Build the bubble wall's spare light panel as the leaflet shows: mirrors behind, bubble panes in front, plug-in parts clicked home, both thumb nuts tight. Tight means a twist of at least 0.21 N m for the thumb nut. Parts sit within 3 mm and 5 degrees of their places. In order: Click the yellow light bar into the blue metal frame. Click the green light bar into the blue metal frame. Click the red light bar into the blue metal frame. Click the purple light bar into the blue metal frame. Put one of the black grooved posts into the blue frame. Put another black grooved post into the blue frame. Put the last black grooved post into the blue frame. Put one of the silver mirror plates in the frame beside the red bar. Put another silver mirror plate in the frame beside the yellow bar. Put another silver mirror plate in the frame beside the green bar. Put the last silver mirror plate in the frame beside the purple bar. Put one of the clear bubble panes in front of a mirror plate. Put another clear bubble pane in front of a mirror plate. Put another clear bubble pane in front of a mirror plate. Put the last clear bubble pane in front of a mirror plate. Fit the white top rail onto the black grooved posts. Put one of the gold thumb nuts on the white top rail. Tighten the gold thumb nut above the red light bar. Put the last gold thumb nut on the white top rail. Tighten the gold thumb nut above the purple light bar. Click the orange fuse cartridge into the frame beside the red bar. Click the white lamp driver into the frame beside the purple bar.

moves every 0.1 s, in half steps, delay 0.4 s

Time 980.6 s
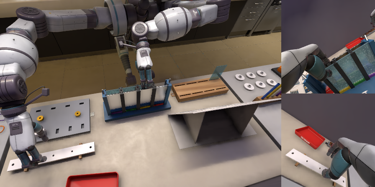C551 R408641296501600497523497403059t522519653i530598655m505598654e367584432 L507625368511591459480542589009t521458653i531428656m506429653e603573457

hold
L502500496
L500492496504500502500m500493503e498488504
L500478496510500502500
L500460496514500504500m500494503
L504446496518500504500m500498502
L514442502522500506500i500499500m500503499e506474514
L528446510522500506500t500501500i500497499m500504498e516474520
L548458517518500504500t500505500i500494499m499500498e536486526
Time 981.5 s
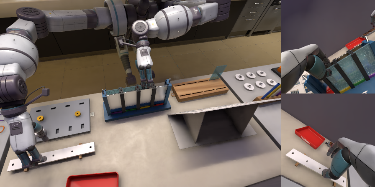C551 R408641296501600497523497403059t522519653i530598655m505598654e367584432 L507622368510593464479538590011t521456653i531428656m506423656e603570458

L566476523516500504500t500507500i499493499m499496499e552498533
L578492527514498504500e561506539
L582502529514498504500e563510541
L582504531514500504500e563512545
L584500531512500502500e563512549
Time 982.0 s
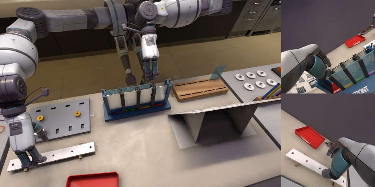C551 R408641296501600497523497403059t522519653i530598655m505598654e367583432 L513610370506598479478522595012t521458653i531425655m506425655e607566462

L586502531510500502500e561516549
L584504527508500502500e557514551
L582512529506500502500e555516551
L580514533504500500500e555520555
L580510535e555520559
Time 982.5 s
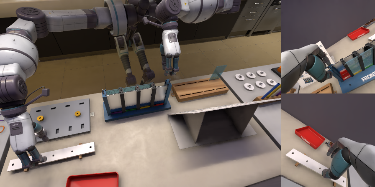C551 R408641296501600497523497403059t522519653i530598655m505598654e367583432 L537609380502600492477508597022t521463653i530420654m506420654e627569477

L580514537e553522561
L580510537e551518567
L582518537e549524567
L580518537e545526567
L578516535e541524569
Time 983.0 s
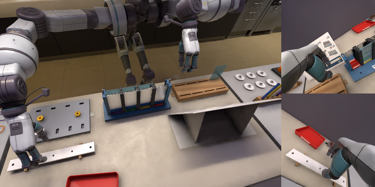C551 R408641296501600497523497403059t522519653i530598655m505598654e367583432 L559612389501600495477505597022t521463653i530420654m506420654e643574493

L578516533e537524567
L578510529e533524564
L580510531e529522566
L582516533e529526570
L582510531e525522570
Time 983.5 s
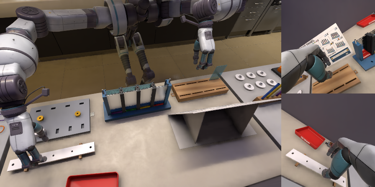C551 R408641296501600497523497403059t522519653i530598655m505598654e367583432 L581617399501600495477505597022t521463653i530420654m506420654e655582512

L580512531e521522566
L580516531e519524566
L578516529e517526564
L570522527e513526556
L556526521e509520546
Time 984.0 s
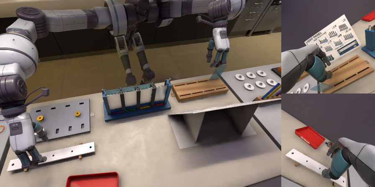C551 R408641296501600497523497403059t522519653i530598655m505598654e367584432 L600619407501600495477505597022t521463653i530420654m506420654e661587527

L536532512
L518538506
L508536502
L504526500
L500516500
